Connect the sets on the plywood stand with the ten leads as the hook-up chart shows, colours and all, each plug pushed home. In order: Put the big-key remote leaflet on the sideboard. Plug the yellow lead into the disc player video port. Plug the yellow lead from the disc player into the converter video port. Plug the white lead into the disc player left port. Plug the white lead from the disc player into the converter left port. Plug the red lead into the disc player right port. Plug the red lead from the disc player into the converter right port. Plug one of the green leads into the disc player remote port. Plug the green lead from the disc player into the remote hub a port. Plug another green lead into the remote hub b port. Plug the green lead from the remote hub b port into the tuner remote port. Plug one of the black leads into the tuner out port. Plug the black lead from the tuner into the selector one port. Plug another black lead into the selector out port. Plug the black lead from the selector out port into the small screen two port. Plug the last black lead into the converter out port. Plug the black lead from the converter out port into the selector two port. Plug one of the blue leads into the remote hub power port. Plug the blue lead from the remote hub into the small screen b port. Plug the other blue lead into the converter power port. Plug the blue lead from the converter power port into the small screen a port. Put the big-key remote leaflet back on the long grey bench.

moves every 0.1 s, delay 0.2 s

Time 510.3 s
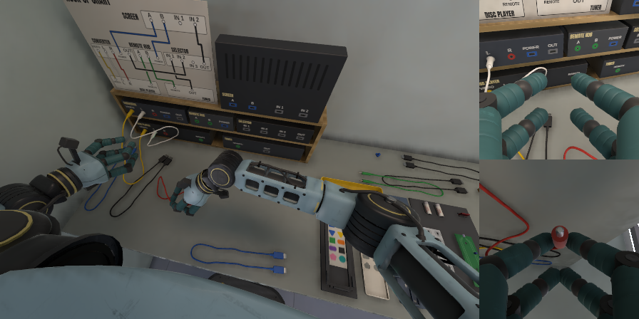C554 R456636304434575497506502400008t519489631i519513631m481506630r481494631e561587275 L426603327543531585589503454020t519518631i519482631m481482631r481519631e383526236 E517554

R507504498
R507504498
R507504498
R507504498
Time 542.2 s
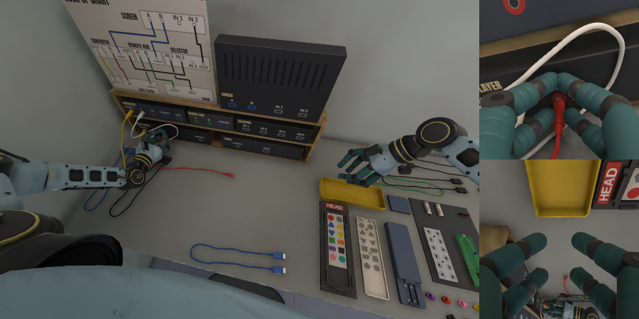C554 R579626324452587513477502403021t519482631i519518631m481518631r481482631e618568244 L425643376515518597594526480000t519503632i519493632m481489631r481511631e389569286 E517554

L500501499t500474482i500539470m500537475r500464475
Lt500473482i500540469m500537474r500463474
hold
Lt500474482i500540468
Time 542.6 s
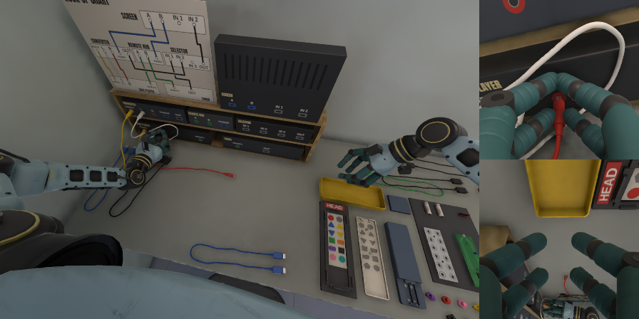C554 R579626324452587513477502403021t519482631i519518631m481518631r481482631e618568244 L425643376515518597594526480000t519503631i519493632m481490631r481511631e389569286 E517554

L500499499
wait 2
L500499501
L500499502
L501499504m500537474
L501500505
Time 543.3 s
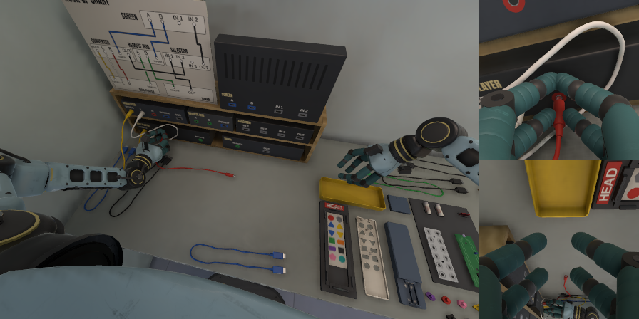C554 R579626324452587513477502403021t519482631i519518631m481518631r481482631e618568244 L425643376515518597594526480000t519502631i519493632m481490631r481511631e389570286 E517554

hold
L501500503
hold
L502499503
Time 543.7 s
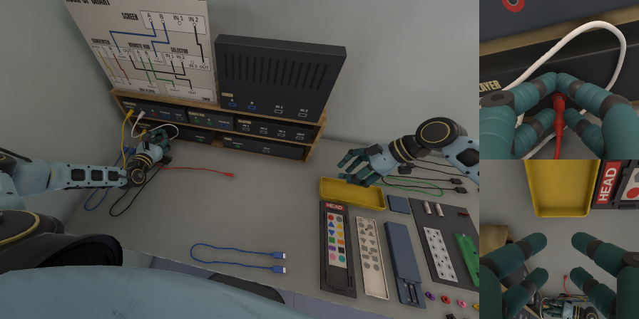C554 R579626324452587513477502403021t519482631i519518631m481518631r481482631e618568245 L425643377515518597594526480000t519502631i519493632m481490631r481511631e390570287 E517554

hold
L502498503
L502498504
L501498504
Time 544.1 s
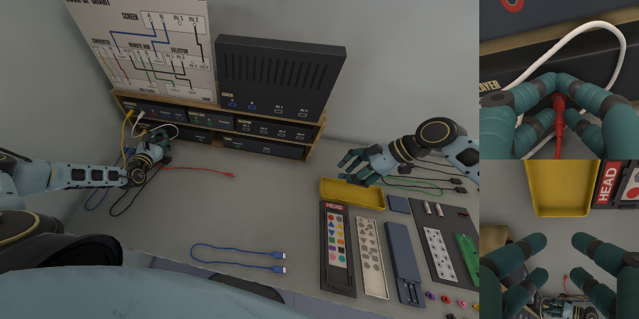C554 R579626324452587513477502403021t519482631i519518631m481518631r481482631e619568245 L425643377515519597594526480000t519502631i519493632m481490631r481511631e390570287 E517554

hold
hold
hold
hold
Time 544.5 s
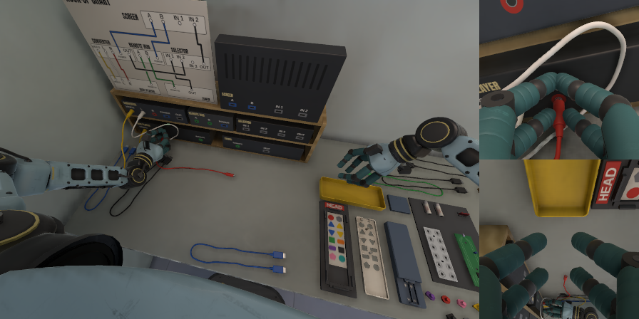C554 R579626324452587513477502403021t519482631i519518631m481518631r481482631e618568245 L425643377515519597594526480000t519502631i519493632m481490631r481511631e390570287 E517554

L500498504
hold
L500499505
L501499505
hold
L502499504
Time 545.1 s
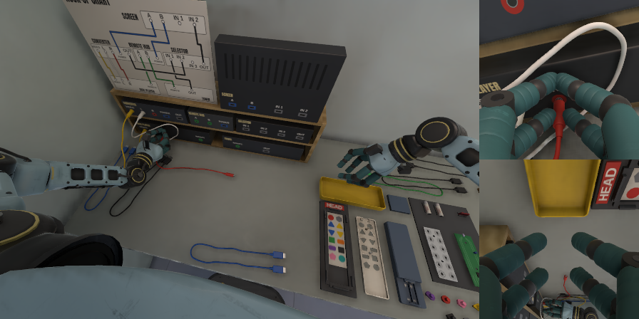C554 R579626324452587513477502403021t519482631i519518631m481518631r481482631e618568245 L425643377515519597594526480000t519502631i519493632m481490631r481511631e390570287 E517554

hold
hold
L502498505
hold
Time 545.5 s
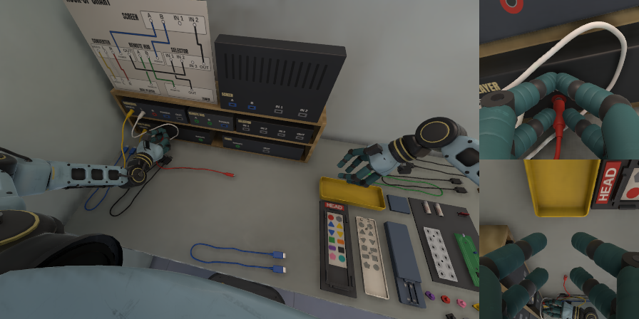C554 R579626325452587513477502403021t519482631i519518631m481518631r481482631e618568245 L425643377515519597594526480000t519502631i519493632m481490631r481510631e390570287 E517554

L501497504
L501498504
L501499505
hold
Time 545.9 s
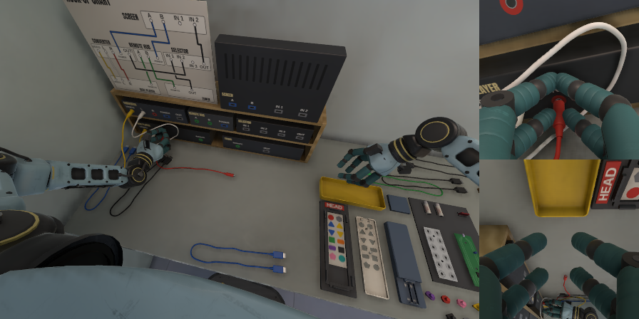C554 R579626325452587513477502403021t519482631i519518631m481518631r481482631e619568245 L425643378515519597594526480000t519502631i519493632m481490631r481510631e390570287 E517554

hold
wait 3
L500499505
hold
hold
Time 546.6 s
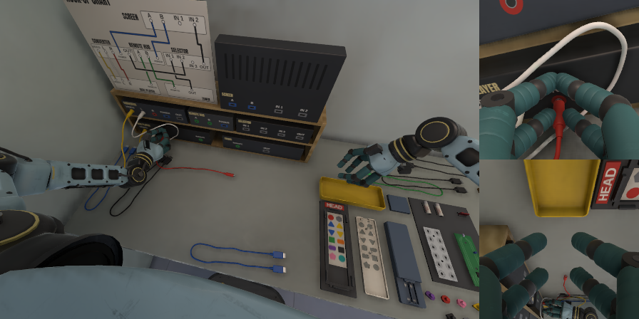C554 R579626325452587513477502403021t519482631i519518631m481518631r481482631e618568245 L425643378515519597594526480000t519502631i519493632m481490631r481510631e390570287 E517554

L501499504
L502499504
hold
hold
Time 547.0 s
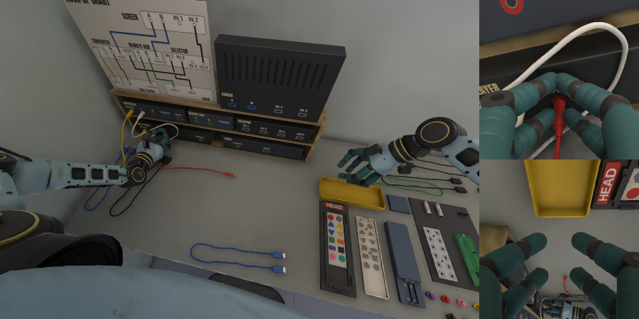C554 R579626325452587513477502403021t519482631i519518631m481518631r481482631e618568245 L425643378515519597594526480000t519502631i519493632m481490631r481510631e390570287 E517554

hold
L502498504
L501498504
L501498505
L501499504
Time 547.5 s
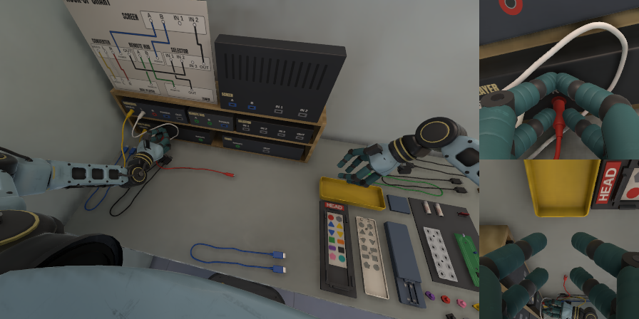C554 R579626325452587513477502403021t519482631i519518631m481518631r481482631e618568245 L426643378515519597594527480000t519502631i519493632m481490631r481510631e390570287 E517554

hold
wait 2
L501499504
hold
hold
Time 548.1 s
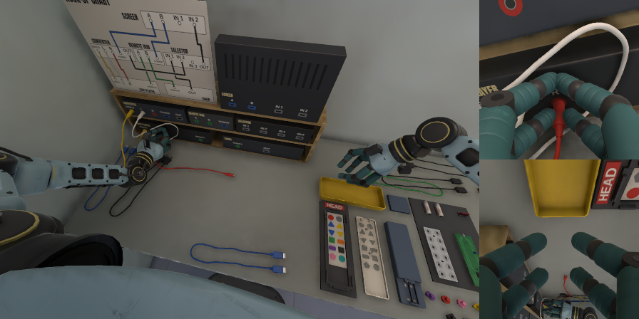C554 R579626324452587513477502403021t519482631i519518631m481518631r481482631e618568245 L425643378515519597594526480000t519502631i519493632m481490631r481510631e390570287 E517554

L501499504
hold
L501499505
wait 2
L500500501500500500500
L500499501
L500499500
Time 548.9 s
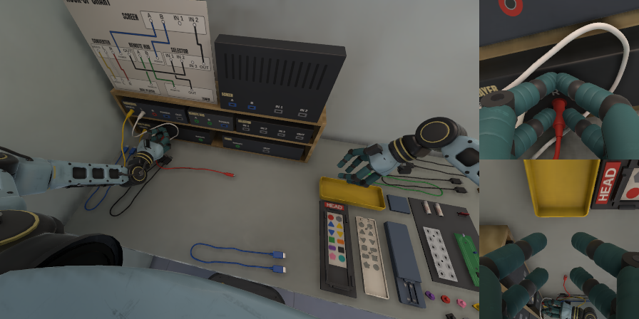C554 R579626325452587513477502403021t519482631i519518631m481518631r481482631e618568245 L425643379515519597594526480000t519502631i519493632m481490631r481510631e390570288 E517554

L500499499
L500500498
L500500497
hold
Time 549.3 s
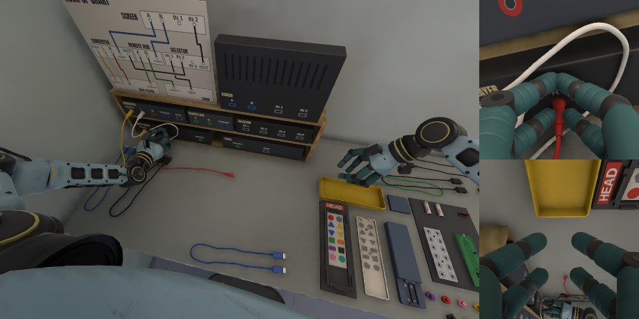C554 R579626324452587513477502403021t519482631i519518631m481518631r481482631e618568245 L425643378515519597594526480000t519502631i519493632m481490631r481510631e390570287 E517554

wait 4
Lt500477485i500536473m500534477r500466477
Lt500492493i500520487m500519489r500481489
Lt500509499i500497497m500500498r500500498
Lt500515500i500488499m500492500r500507500
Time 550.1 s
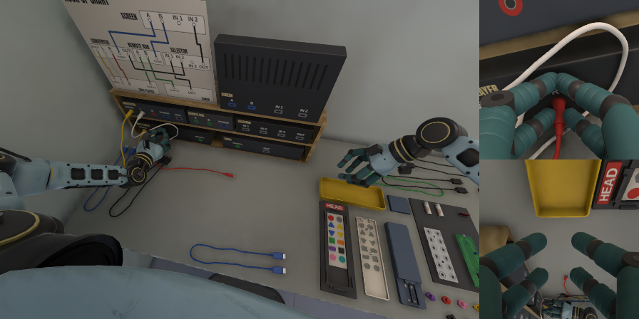C555 R579626324452587513477502403021t519482631i519518631m481518631r481482631e618568244 L425643377515519597594526480000t519503631i519493632m481490631r481511631e390570286 E517554

Lm500492500r500508500
L499499498t500508501m500493501r500508501
Lm500497501r500503501
hold
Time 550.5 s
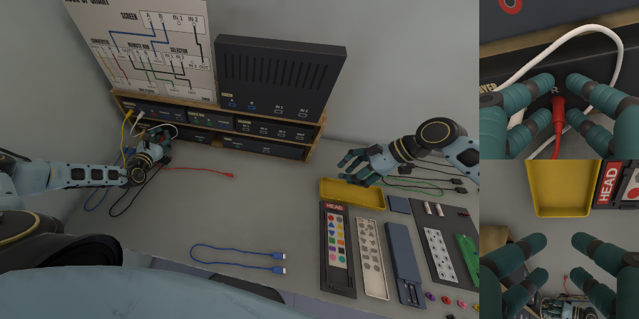C555 R579626324452587513477502403021t519482631i519518631m481518631r481482631e618568244 L425643377515519597594526480013t519515630i519486630m481484630r481516630e390570286 E517554

Lm500501500r500499500
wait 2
L499498491
L497496481
L494490468
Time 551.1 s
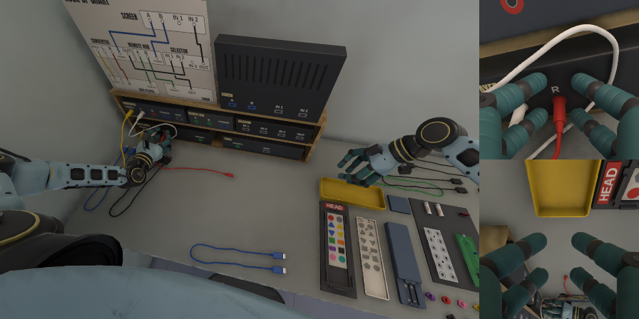C555 R579626324452587513477502403021t519482631i519518631m481518631r481482631e618568244 L425643377515519597594526480020t519518631i519482631m481482631r481519631e389570286 E517554

L492483459
L493478457500502500500
L497478461500504499500
L502481469498510498500
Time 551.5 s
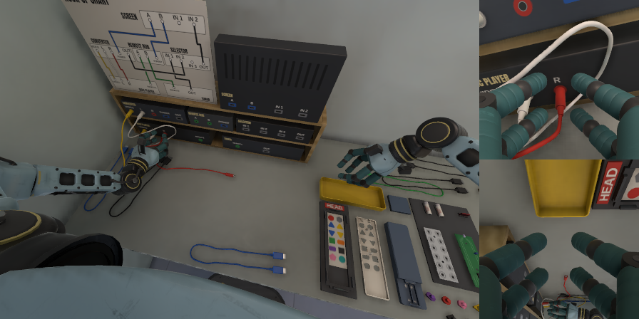C555 R579626324452587513477502403021t519482631i519518631m481518631r481482631e618568244 L424641369515519597594526480020t519518631i519482631m481482631r481518631e386566282 E517554

L507485475497515497500
L512488478495518497500
L516490480494520497500
L521491480494520497500
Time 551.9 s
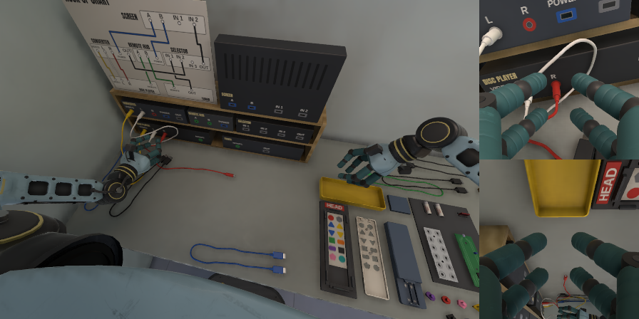C554 R579626324452587513477502403021t519482631i519518631m481518631r481482631e618568245 L424634357525521594592524470020t519518631i519482631m481482631r481518631e381556274 E517554

L523492482494521497500
L526493482494521497500
L528494483494521497500
L529495484493521497500
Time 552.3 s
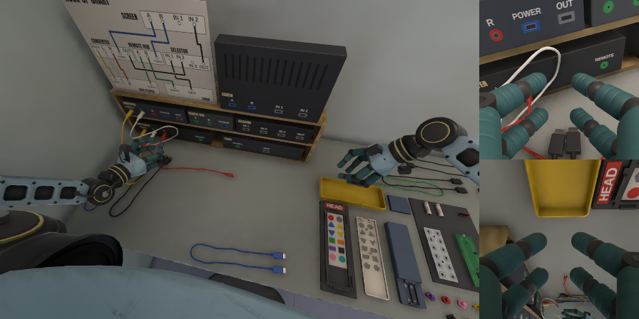C554 R579626324452587513477502403021t519482631i519518631m481518631r481482631e619568245 L431631351546526585584518449020t519518631i519481631m481482631r481518631e379552271 E517554

L531496485493521496500
L530497486493521496500
L529498487494521497500
L529500488494521497500
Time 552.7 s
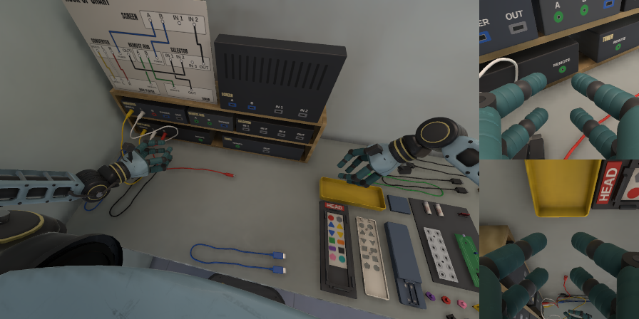C554 R579626324452587513477502403021t519482631i519518631m481518631r481482631e618568245 L441629346565529571571511431020t519518631i519481631m481482631r481518631e379551270 E517554

L529501490495521498500
L530501492497521499500
L530501493498521500500
L531503493499521500500
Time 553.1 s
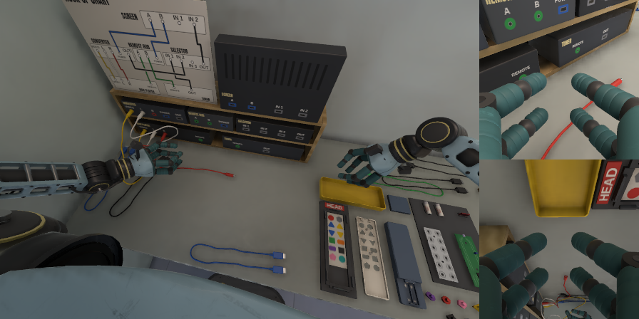C554 R579626324452587513477502403021t519482631i519518631m481518631r481482631e618568244 L449629342578530555556505417020t519518631i519481631m481482631r481518631e380552272 E517554

L531506493499521500500
L529507494500519500500e511517521
L524507496500516500500e514505529
L520506498500514501500e516500530
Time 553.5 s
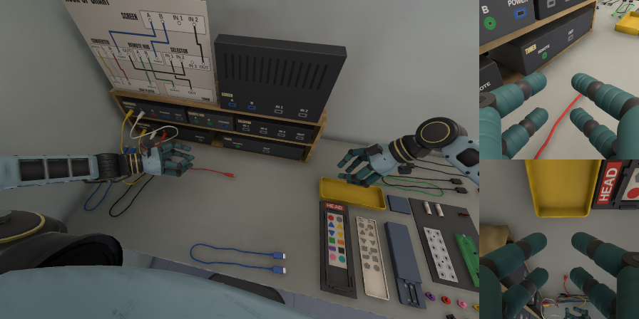C554 R579626324452587513477502403021t519482631i519518631m481518631r481482631e618568244 L459630340589530535536503407020t519518631i519481631m481482631r481518631e382557277 E517554

L520508499500515501500e519499533
L524512500500517501500e525503537
L528515501500519501500e532507542
L531517502501521501500e538510543
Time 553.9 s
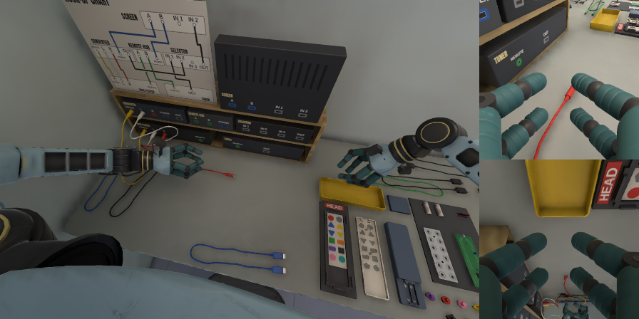C554 R579627324452587513477502403021t519482631i519518631m481518631r481482631e618568244 L466633339593530519519503402020t519518631i519481631m481482631r481518631e386559285 E517554

L532519503501521501500e543513542
L533520503500521501500e548516539
L530518503500519500500e547516533
L526515502500516500500e543515526
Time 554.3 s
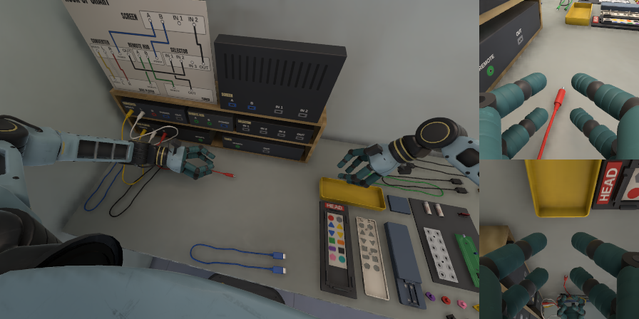C555 R579626324452587513477502403021t519482631i519518631m481518631r481482631e618568244 L475638339595531498497503400020t519518631i519481631m481482631r481518631e397562299 E517554

L518510501501511500500
hold
hold
L501500499
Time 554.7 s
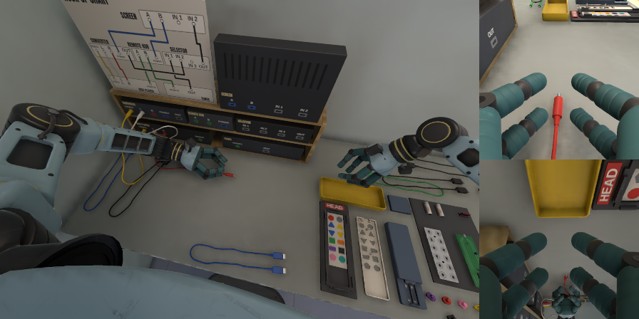C555 R579626324452587513477502403021t519482631i519518631m481518631r481482631e618568244 L483644340593530479477503403020t519518631i519481631m481482631r481518631e411567308 E517554

hold
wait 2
L502500499
L504501498499500499500t500499500i500502500m500502500r500498500
L505502498499501499500i500501500m500501500r500499500
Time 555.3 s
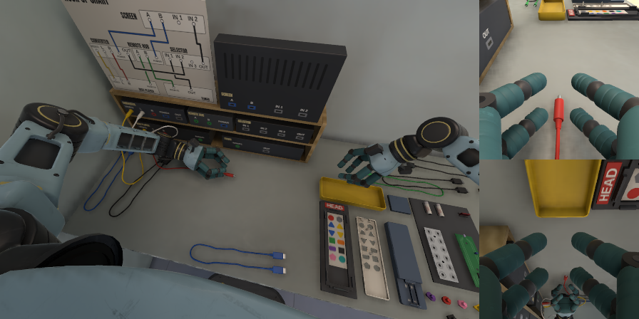C555 R579626324452587513477502403021t519482631i519518631m481518631r481482631e618568244 L484644340593531478476503403020t519518631i519481631m481482631r481518631e412567309 E517554

L506504498499501498500
L506505497499501498500m500499500
L505505497499501498500t500501500
L504505497499501498500
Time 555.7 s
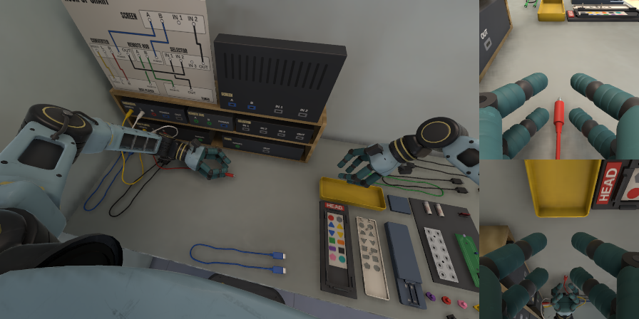C555 R579626324452587513477502403021t519482631i519518631m481518631r481482631e618568244 L485645340593529477476503403019t519517631i519482631m481483631r481517631e414569309 E517554

L503506498
L503506499
L503506499
L502506499
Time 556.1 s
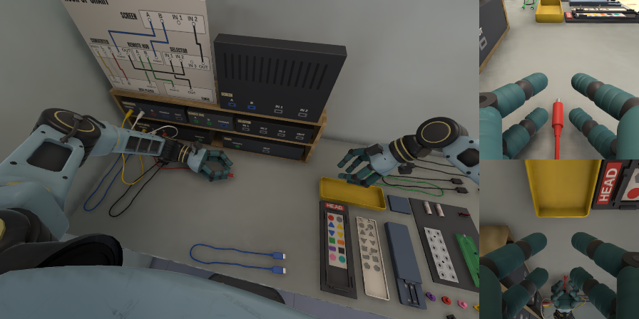C555 R579626324452587513477502403021t519482631i519518631m481518631r481482631e618568244 L487647339593527476474502403019t519518631i519482631m481482631r481517631e416571309 E517554

L501504498
hold
hold
hold
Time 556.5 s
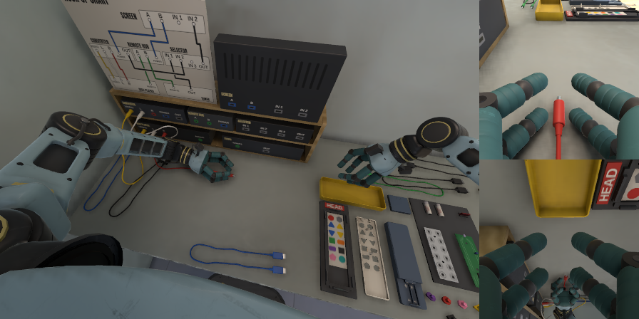C555 R579626324452587513477502403021t519482631i519518631m481518631r481482631e618568244 L488649339593527476474502403020t519518631i519482631m481482631r481517631e417573309 E517554

L499500499
L498500499
L496500498t500496500i500504500m500505500r500495500
hold
L498500498t500496500i500504500m500505500r500495500
L499500499t500496500i500505500m500505500r500495500
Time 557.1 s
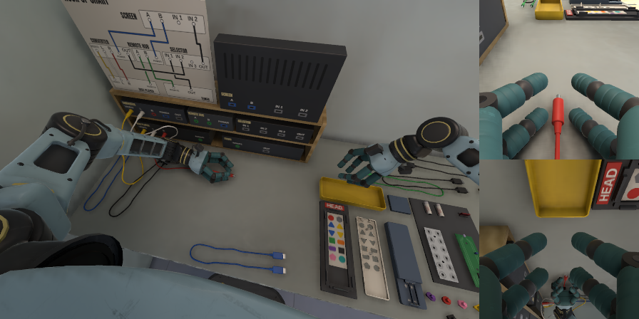C555 R579626324452587513477502403021t519482631i519518631m481518631r481482631e618568244 L487649339593527476474502403018t519517631i519483631m481483631r481517631e417573309 E517554

Lt500496500m500505500r500495500
Lt500496500i500504500m500500499r500500499
Lt500496500i500505500m500500499r500500499
Lt500496500
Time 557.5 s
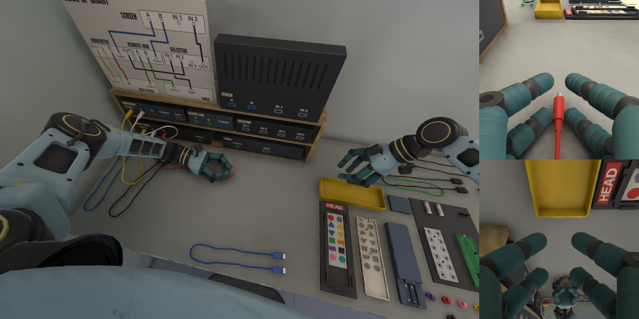C555 R579626324452587513477502403021t519482631i519518631m481518631r481482631e618568244 L487649339593527476474502403007t519512631i519488631m481487632r481512632e417573309 E517554

Lt500496500i500505500
Li500502500
L500500499t500498499i500504498m500505498r500495498
L500501499t500496498i500507496m500508497r500492497
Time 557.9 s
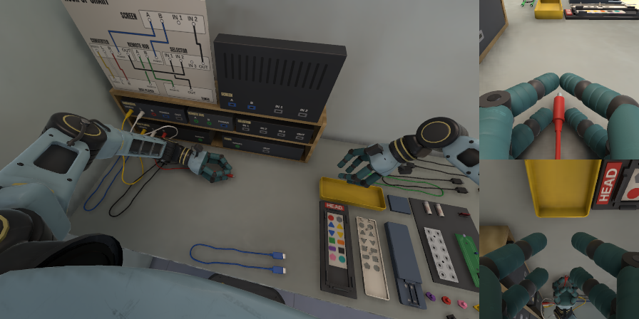C555 R579626324452587513477502403021t519482631i519518631m481518631r481482631e618568244 L487649339593527476474502403000t519507631i519493631m481487631r481513631e417573309 E517554

Lm500508497r500492497
Lt500495498i500508497m500509497r500491497
Lt500496498i500507497
hold
Lt500496498
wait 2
L499494499
L497488499
L494484500500496499500
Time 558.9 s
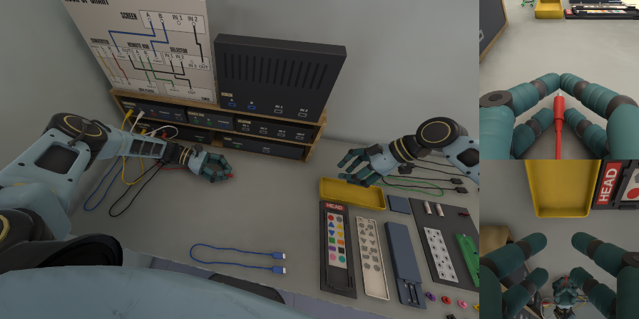C554 R579626324452587513477502403021t519482631i519518631m481518631r481482631e618568244 L487649339593527476474502403000t519506630i519494630m481488631r481512631e417573309 E517554

L490483501500491499500
L487484500500486499500
L484486500500484499500
L481488500500483498500
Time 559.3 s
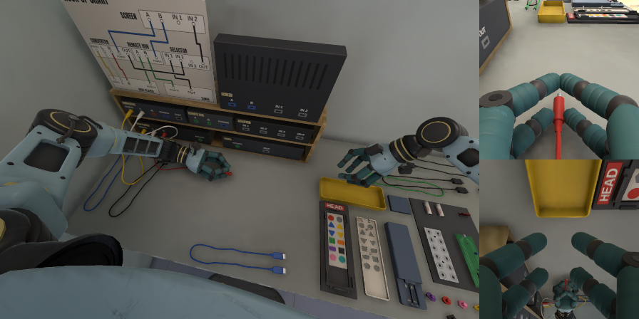C555 R579626324452587513477502403021t519482631i519518631m481518631r481482631e618568244 L485645339595526481480502402000t519506630i519494630m481488631r481511631e410569307 E517554

L479490500500483498500
L477492501500482499500
L476493501500482499500
L475493501500482499500
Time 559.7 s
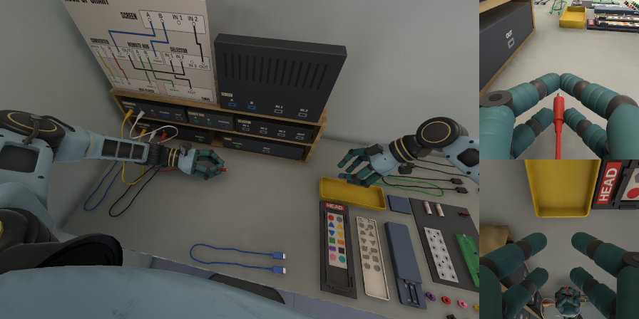C555 R579626324452587513477502403021t519482631i519518631m481518631r481482631e618568244 L479642340597525499499502400000t519506630i519494630m481488631r481511631e400566301 E517554

L475493501500483499500
L476492502501483499500
L476493502502483500500
L477491503503483501500
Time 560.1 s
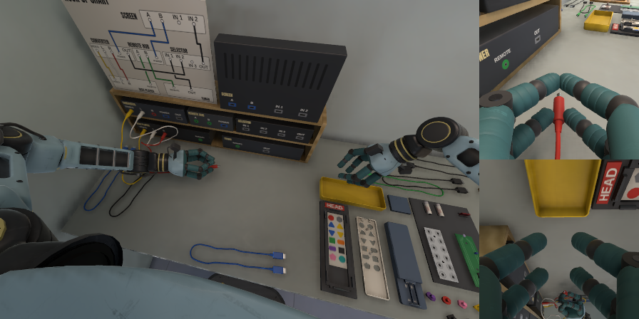C555 R579626324452587513477502403021t519482631i519518631m481518631r481482631e619568244 L473640341596524516516502401000t519506630i519494630m481488631r481511631e394564295 E517554

L477491503503483501500
L477490502503483501500
L476491502503483501500
L476491502503483502500
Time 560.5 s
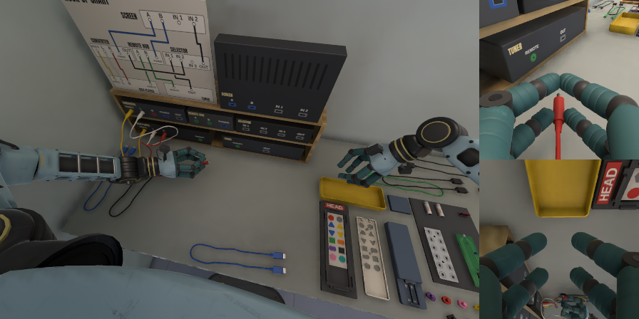C555 R579626324452587513477502403021t519482631i519518631m481518631r481482631e619568244 L465637343590524537537505407000t519506630i519494630m481488631r481511631e387561285 E517554

L476492502503482502500
L475491503503482502500
L473490503503482502500
L472489504503483502500
